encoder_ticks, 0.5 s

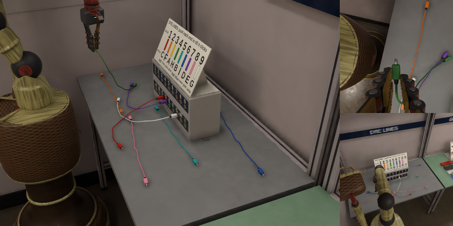R joints 8 -25 18 119 11 73 -117, 332 5 1140, -5 18 -98, 97 26 0, 13. Torso joints 169. Base. Camera 76 -1594 1737, 31 80 -52, 93 -38 -3
2145,1768,2249,3404,2168,2874,717,13,169,0,0,2048

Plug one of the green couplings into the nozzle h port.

2340,1852,2284,3360,2174,2774,860,0,169,0,0,2048
